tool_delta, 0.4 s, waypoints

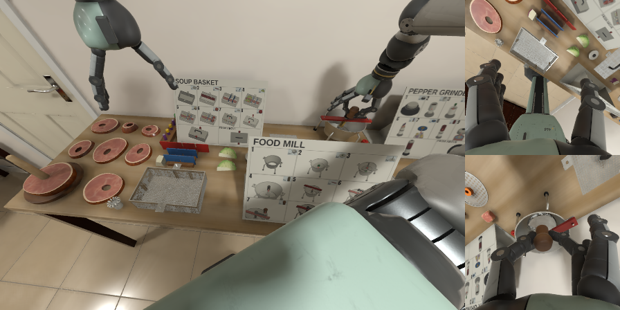R 470 357 516, 5 99 13, -82 -3 57, 15, tips 0 -17 144, 23 79 145, 0 16 146, -23 79 145. L -212 176 338, 0 100 0, 89 0 45, 126, tips 0 76 145, 23 -74 147, 0 -74 147, -23 -74 147. Base. Camera 570, 0 77 64, 100 0 0

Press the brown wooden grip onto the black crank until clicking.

R417454512501499516485t500525487i500500500m500462477r500499500 L500500500 B500500500
